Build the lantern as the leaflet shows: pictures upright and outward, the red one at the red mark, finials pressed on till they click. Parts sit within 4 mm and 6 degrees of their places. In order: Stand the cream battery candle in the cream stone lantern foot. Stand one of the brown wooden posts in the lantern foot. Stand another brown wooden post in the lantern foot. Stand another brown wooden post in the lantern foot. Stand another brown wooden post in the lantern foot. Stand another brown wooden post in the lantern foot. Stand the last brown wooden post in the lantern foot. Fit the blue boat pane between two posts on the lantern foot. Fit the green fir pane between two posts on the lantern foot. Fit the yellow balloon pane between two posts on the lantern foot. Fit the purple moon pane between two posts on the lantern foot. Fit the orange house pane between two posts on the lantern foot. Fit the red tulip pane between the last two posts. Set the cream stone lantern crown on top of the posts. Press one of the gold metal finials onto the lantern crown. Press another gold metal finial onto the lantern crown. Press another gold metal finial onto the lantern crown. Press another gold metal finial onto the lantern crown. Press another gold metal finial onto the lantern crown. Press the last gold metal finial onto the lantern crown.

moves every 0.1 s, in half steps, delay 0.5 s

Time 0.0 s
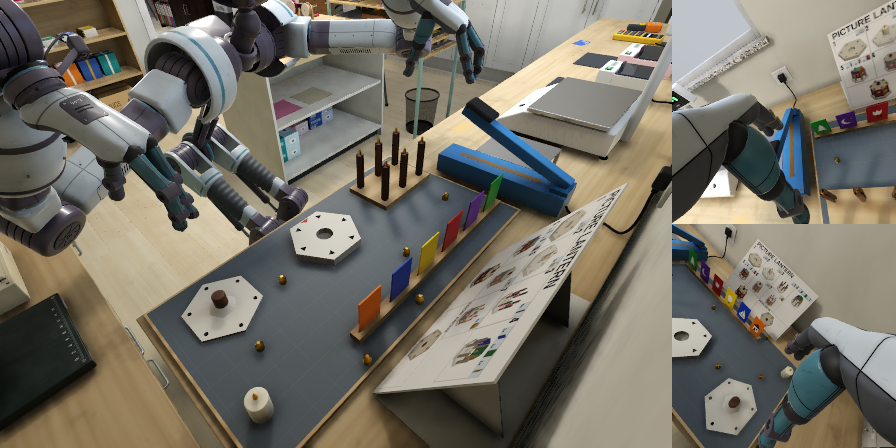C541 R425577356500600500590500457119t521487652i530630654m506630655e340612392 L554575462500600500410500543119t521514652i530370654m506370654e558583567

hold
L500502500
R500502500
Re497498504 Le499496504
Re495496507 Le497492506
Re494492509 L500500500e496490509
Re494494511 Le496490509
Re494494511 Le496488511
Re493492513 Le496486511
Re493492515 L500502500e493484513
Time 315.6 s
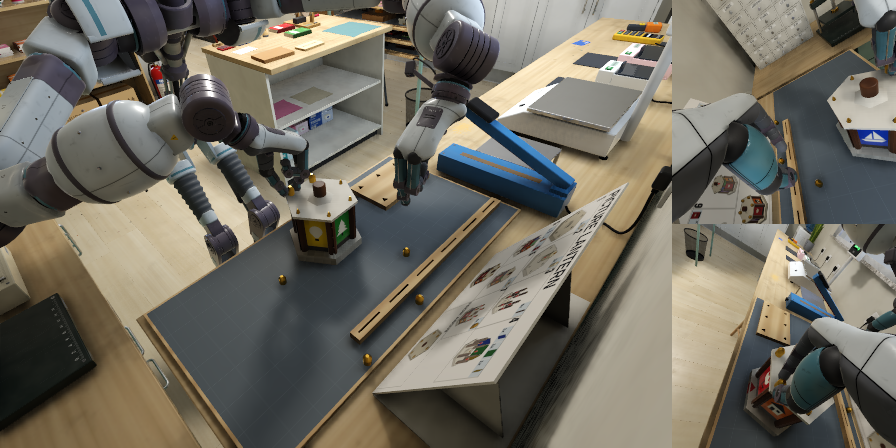C541 R467612411502600502587497549001t523542653i524573655m509555579e338588372 L529605391498600498558503582016t522468654i523417655m508446593e541539523

R500508500
R500500500
hold
hold
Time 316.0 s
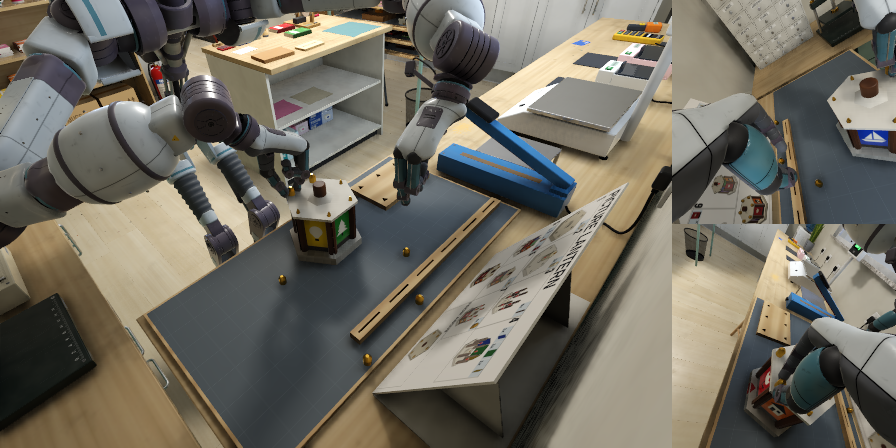C541 R467613411502600502587497549001t523542653i524573655m509555579e338588372 L529605391498600498558503582016t522468654i523417655m508446593e541539523

Rt500511497
hold
hold
hold
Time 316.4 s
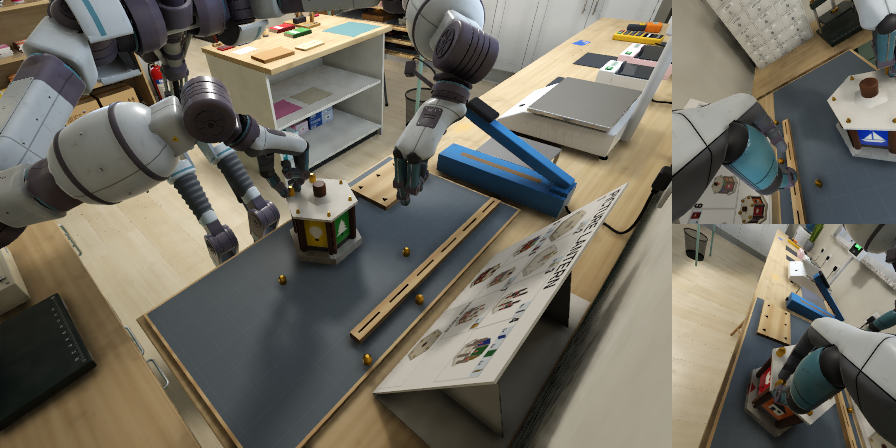C541 R467613411502600502587497549001t523542653i524572655m509555579e338588372 L529605391498600498558503582016t522468654i523417655m508446593e541540523

R500500498
hold
hold
R500498500
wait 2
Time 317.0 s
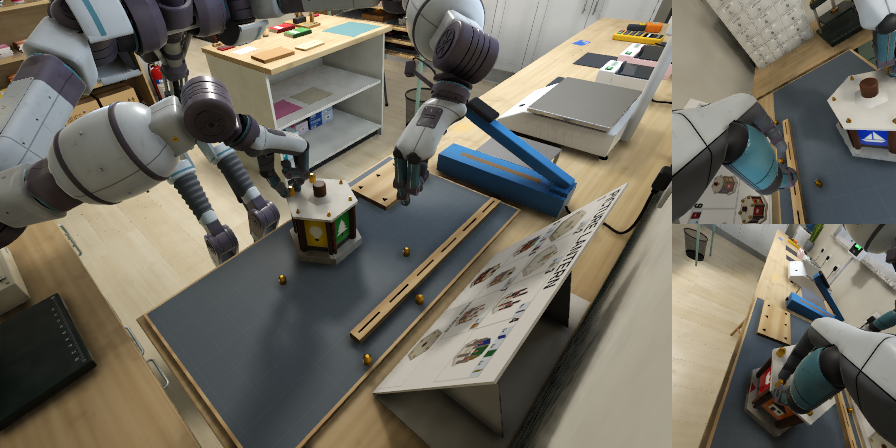C541 R467613411502600502587497549001t522542653i524572655m509555579e338588372 L529605391498600498558503582016t522468654i523417655m508446593e541539523

hold
hold
hold
R500500502
hold
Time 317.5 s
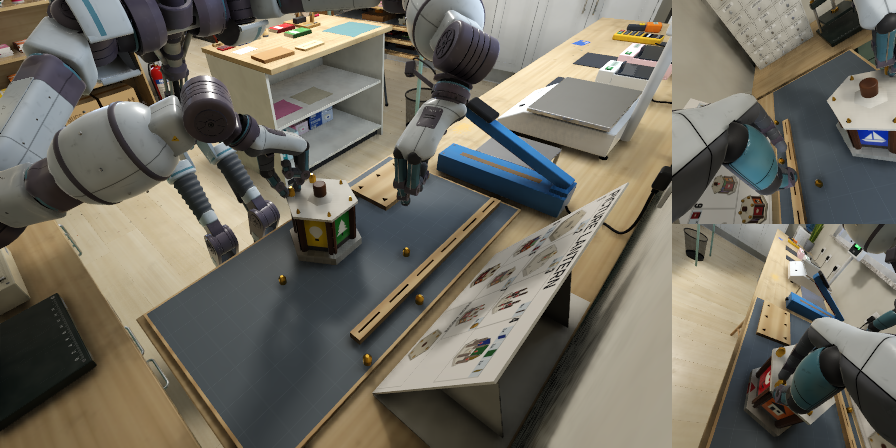C541 R467613411502600502587497549001t522542653i524572655m509555579e338588372 L529605391498600498558503582016t522468654i523417655m508446593e541539523

hold
R500502500
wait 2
Rt500509497i501491497
Rt500504499i501496499
Rt500499500i500501500
hold
Rt500499500
Rt500499500i500501500
Rt500498500i499502500
Rt500494500i499507500m500500502
Rt500492500i499509500m500499506
Rt500495500m500499505
Rm500499508
Rm500501505
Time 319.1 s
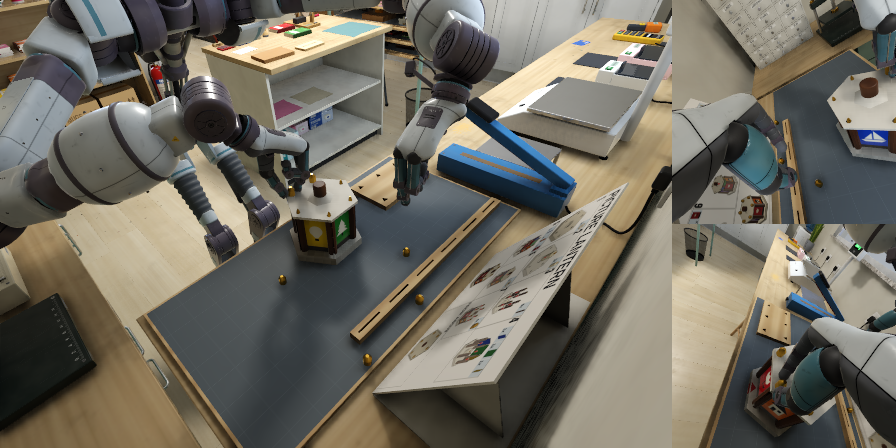C541 R467613411502600502587497549005t522539653i524575655m509555579e338588372 L529605391498600498558503582016t522468654i523417655m508446593e541539523

Rm500501505
Rm500500503
Rm500500503
Rm500500502
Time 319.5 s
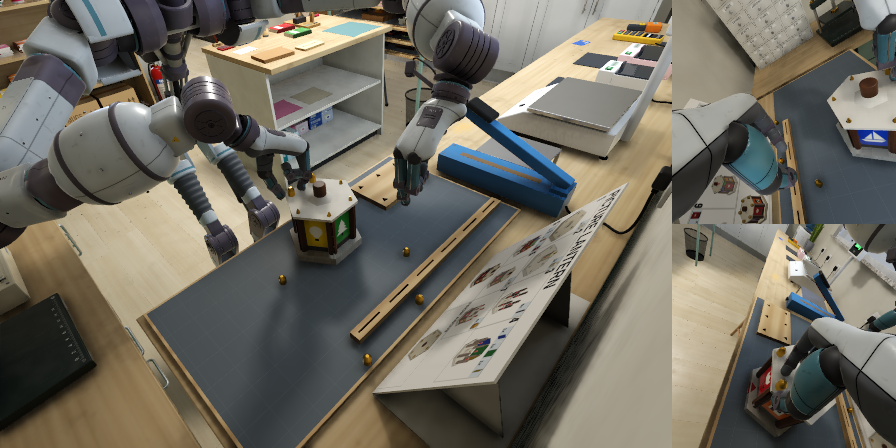C541 R467613411502600502587497549015t522533653i523584655m509554585e338588372 L529605391498600498558503582016t522468654i523417655m508446593e541539523

Rm500500502
hold
R500496500
R498486500
R498474500
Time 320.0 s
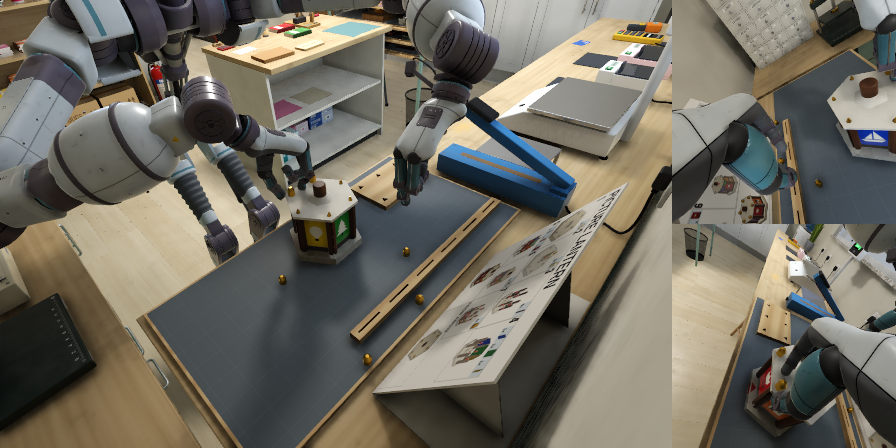C541 R467613411502600502587497549016t522533653i523584655m509554592e338588372 L529605391498600498558503582016t522468654i523417655m508446593e541539523

R498458498
R497450493500502500500
R498454479500508500500
R494470460500514500500
R491488441500520500500
R487502430500524500500
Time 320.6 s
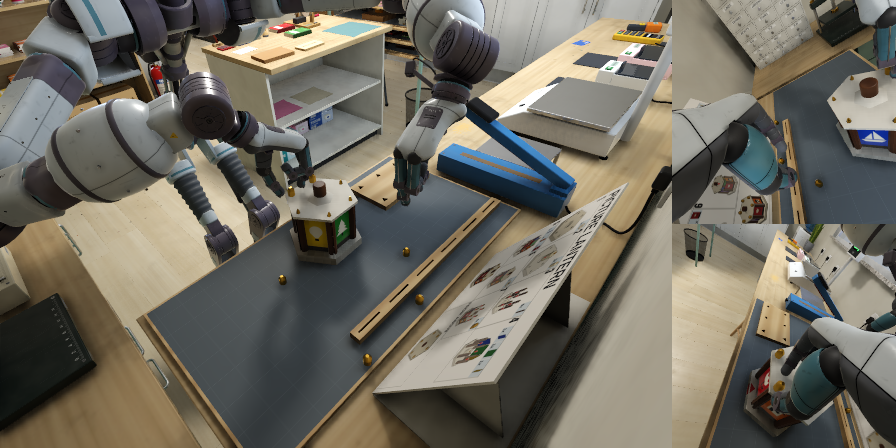C541 R467611411503600502587497549016t522533653i523584655m509554593e339587372 L529605391498600498558503582016t522468654i523417655m508446593e541539523

R486510428500526500500
R486514426498526500500
R488512428498526500500e463486503
R488510428498526500500
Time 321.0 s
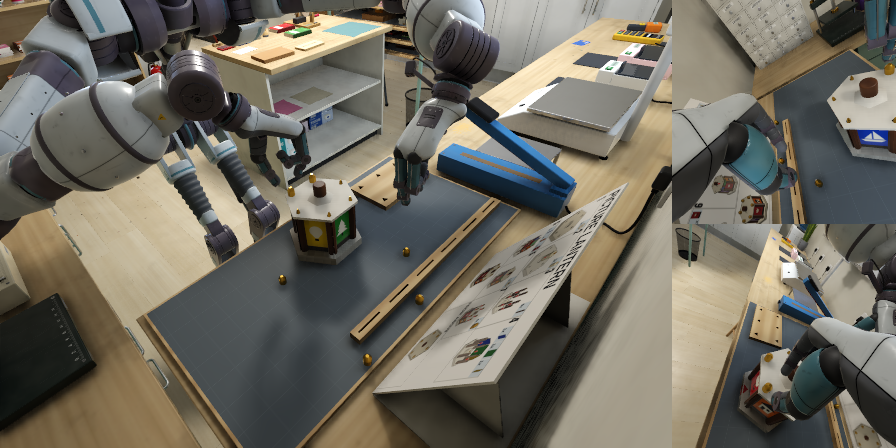C541 R467602407503600502589497545016t522533653i523584655m509554593e338583370 L529605391498600498558503582016t522468654i523417655m508446593e541539523

R489512433500524500500
R489520441500522500500
R492534458498516500500
R495548475498510500500
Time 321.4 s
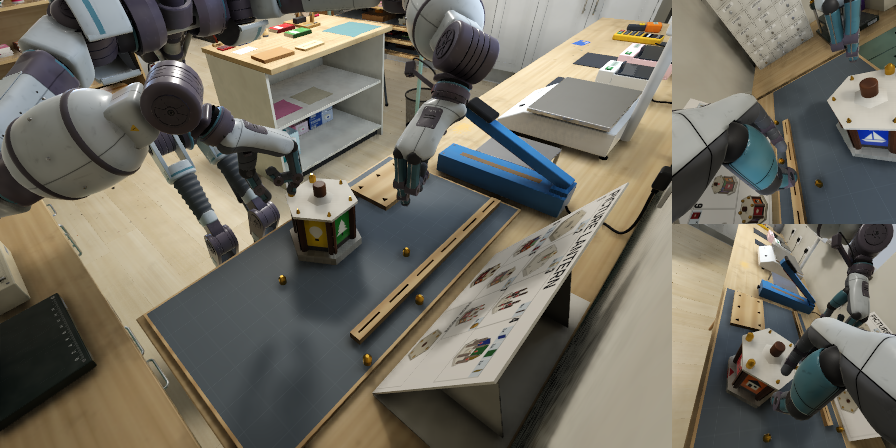C541 R463604391503600501596497527016t522533653i523584655m509554593e329581371 L529605391498600498558503582016t522468654i523417655m508446593e541539523

R500562490
R501570496
R500574498
R498576498
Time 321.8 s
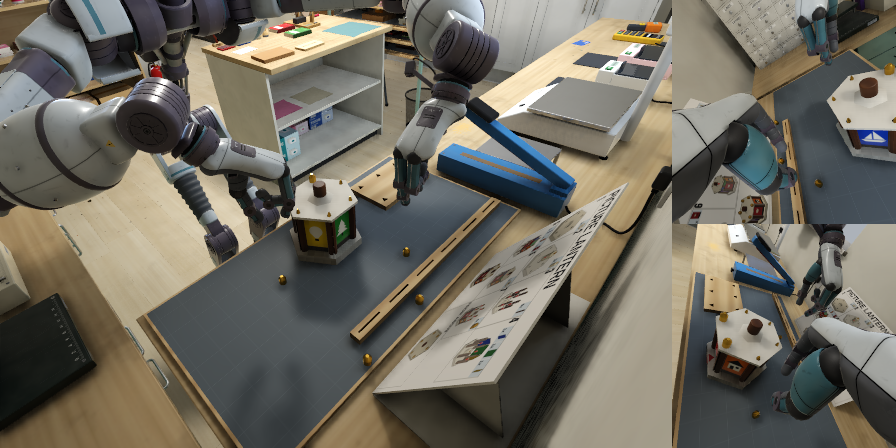C541 R461607378503600501599497511016t522533653i523584655m509554593e324580372 L529605391498600498558503582016t522468654i523417655m508446593e541539523

R498576500e490520508
R498576502
R498570500
R500560500
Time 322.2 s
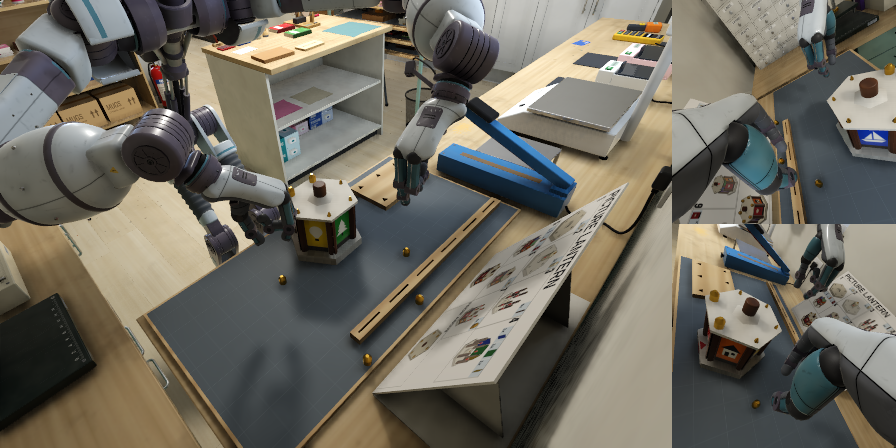C541 R461617376503600501600497508016t522533653i523584655m509554593e323584374 L529605391498600498558503582016t522468654i523417655m508446593e541539523

R502544498
R502528500
hold
hold
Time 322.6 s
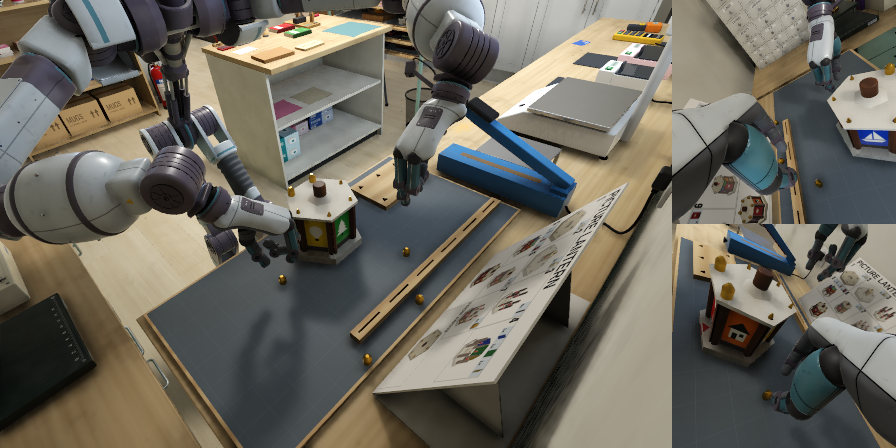C541 R461634376503600501600497508016t522533653i523584655m509554593e321590376 L529605391498600498558503582016t522468654i523417655m508446593e541540523

hold
R500500500 L500508500
L500520500500498500500
L500536500500494500500
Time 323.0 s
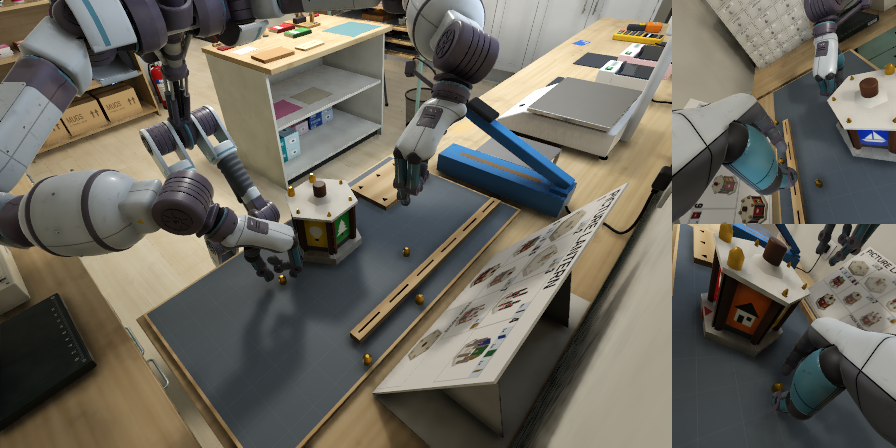C541 R461642375503600501600497508016t522533653i523584655m509554593e321592377 L529605391498600498558503582016t522468654i523417655m508446593e541540523

L500548498500492500500
L498560498500492500500e500520500
L498568498500492500500e498522498
L500570498500490500500e500522500
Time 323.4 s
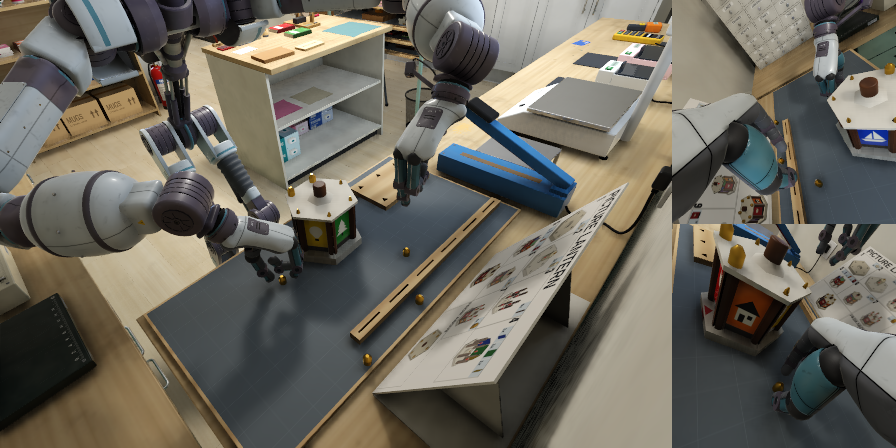C541 R461643375503600500600497508016t522533653i523584655m509554593e321592377 L529607391498600498557503582016t522468654i523417655m508446593e541541523

L500572500500490500500e500528500
L500574502500490500500e500530500
L502568500498492500500e498526502
L502566502498492500500
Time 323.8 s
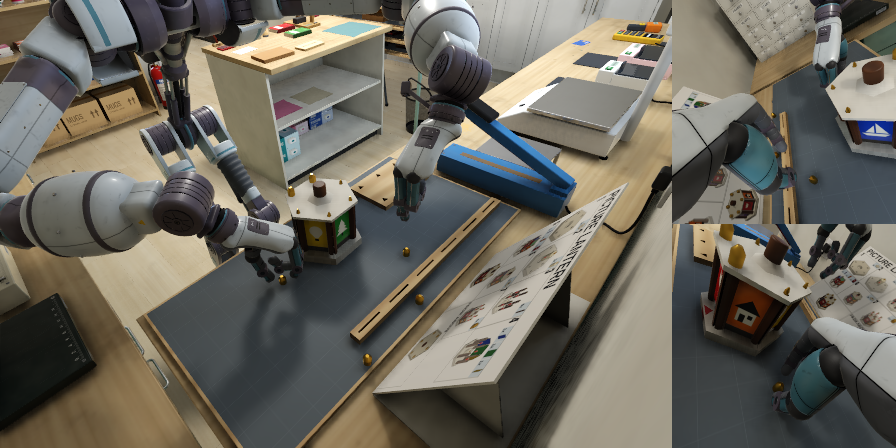C541 R461643376503600500600497508016t522533653i523584655m509554593e321592377 L529616391498600498553503585016t522468654i523417655m508446593e541544523

L500562502498492500500
L498544502500494498500
L498530502500496498500
L500510500
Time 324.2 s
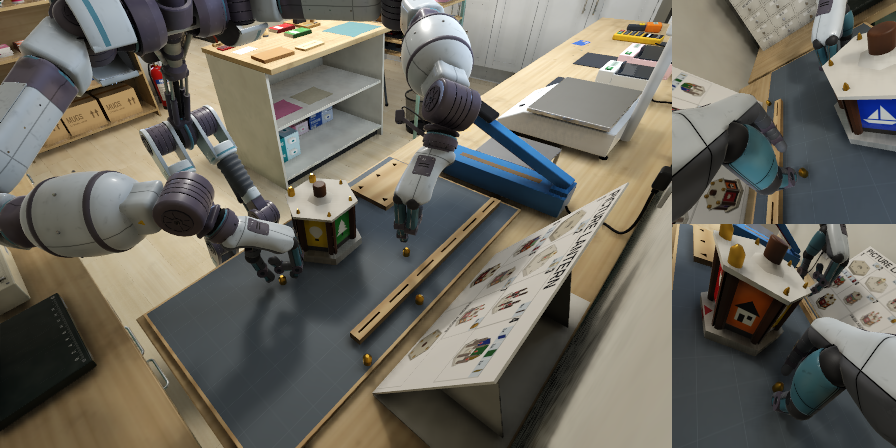C541 R461642375503600500600497508016t522533653i523584655m509554593e321592377 L529632391498600498547503588016t522468654i523417655m508446593e541550522

L500506500
hold
hold
hold
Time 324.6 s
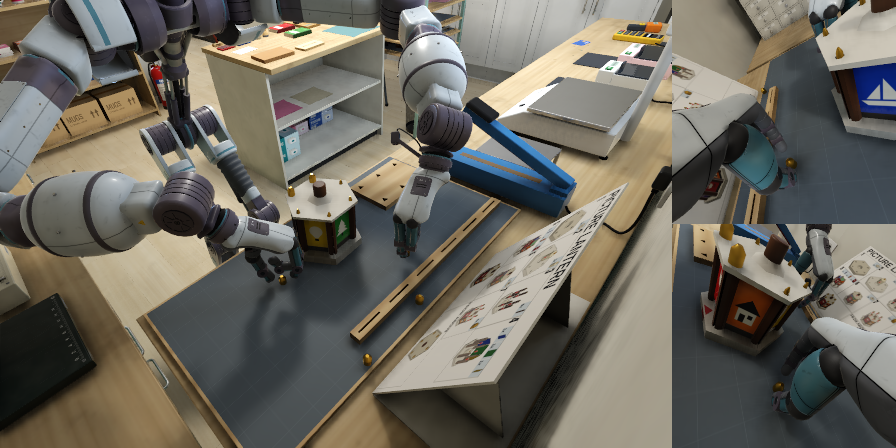C541 R461643376503600500600497508016t522533653i523584655m509554593e321592377 L529641391499600498543503590016t522468654i523417655m508446593e540554522

L500502502
L502506502
L502508502
L502510500
L502508500
L502508500
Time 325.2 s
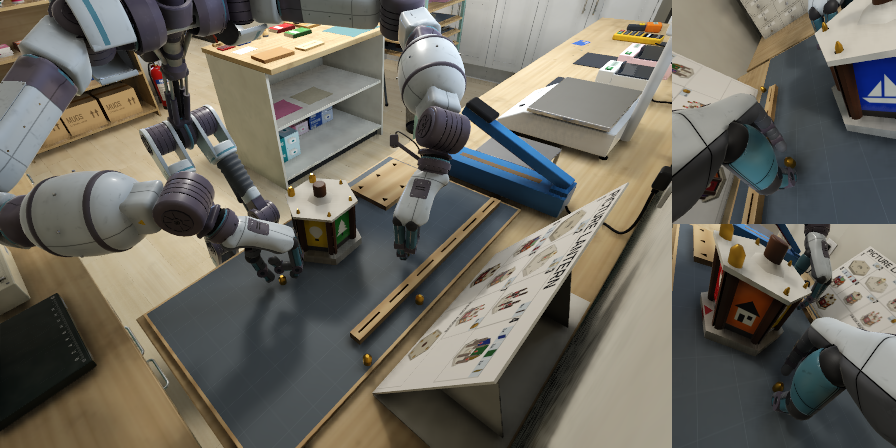C541 R461643375503600500600497508016t522533653i523584655m509554593e321592377 L529643391499600497543503590016t522468654i523417655m508446593e540555522

hold
hold
L500500500
Lt499500499
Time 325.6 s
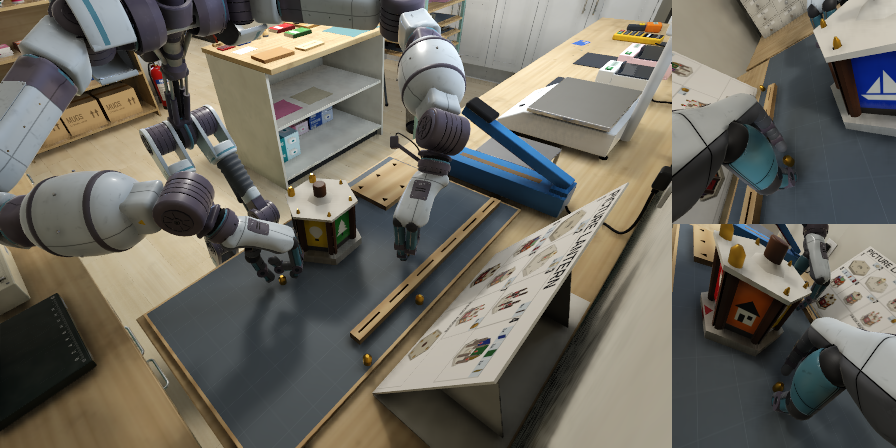C541 R461643375503600500600497508016t522533653i523584655m509554593e321592377 L530644391499600497543503590016t522468654i523417655m508446593e540556522

hold
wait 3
L496500499t500499501i500503500
L494500499t500496501i501505500
Lt500496500i501505500
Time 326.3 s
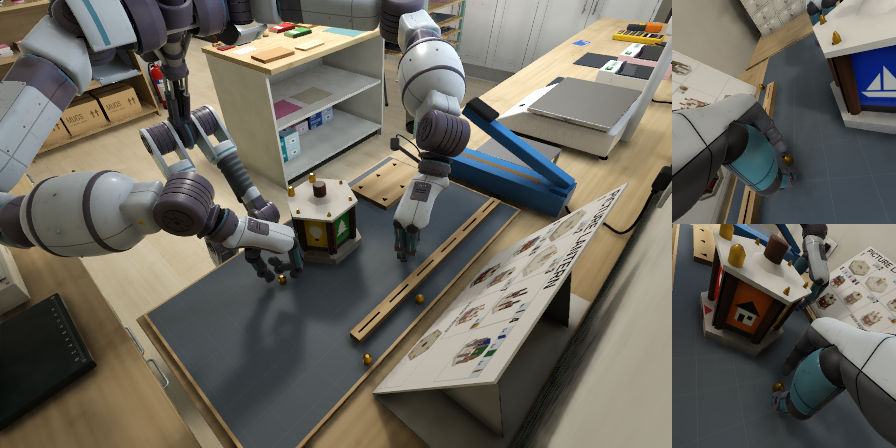C541 R461643375503600500600497508016t522533653i523584655m509554593e321592377 L530645391499600497543503590016t521467653i523417655m508446593e540556522

Lt500494500i500505500
Lt500494500i500505500
Li500505500
Lt500495500i501506500
Lt500499500i500501500
Lt501495498i501505498m500500499
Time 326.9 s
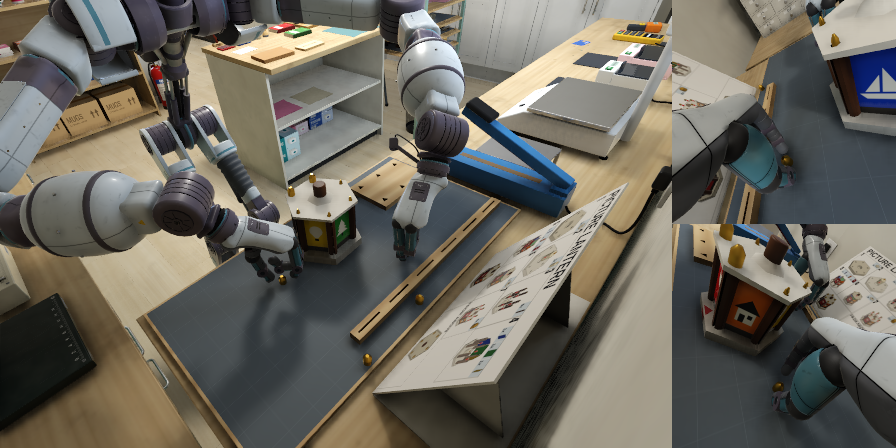C541 R461643375503600500600497508016t522533653i523584655m509554593e321592377 L529644391499600497543503590010t521464653i524422655m508446593e540556522

Lt501491497i502509497m500501496
Lt501488496i502512496
Lm500500496
Lm500500496
